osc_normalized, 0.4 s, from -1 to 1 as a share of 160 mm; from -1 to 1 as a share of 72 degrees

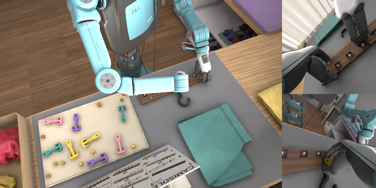R 433 -94 30, 1 0 -100, -35 94 0, 34, tips 15 23 124, 23 72 126, 7 72 125. L 487 43 17, 0 0 -100, -88 47 0, 50, tips 15 -15 124, 20 -79 125, 5 -79 126. Base. Camera 651 -587 880, -34 35 -87, 77 63 -5

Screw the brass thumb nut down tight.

[-0.001, -0.002, 0.001, -0.003, -0.002, 0.604, 0.29, 0.000, 0.000, 0.000, 0.000, 0.000, 0.000, 0.000, 0.000, 0.000, 0.000, 0.000, 0.000, 0.000, 0.000, 0.000, 0.27, 0.000, 0.000, 0.000, 0.000, 0.000, 0.000, 0.000, 0.000, 0.000, 0.000, 0.000, 0.000]
